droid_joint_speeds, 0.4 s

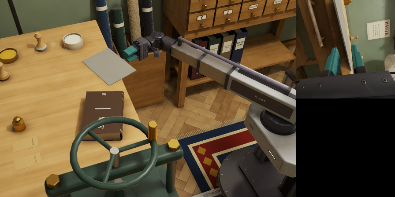R joints 59 130 133 90 -80 0, 559 -508 3, 94 35 0, 0 0 100, 26. Torso joints 413. Base. Camera 897 675 1024, -24 -64 -73, -94 35 0

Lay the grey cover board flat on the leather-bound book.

[-0.10, 0.007, 0.007, 0.00, 0.10, 0.00, 0.72, 0.000, 0.000, 0.000, 0.000]
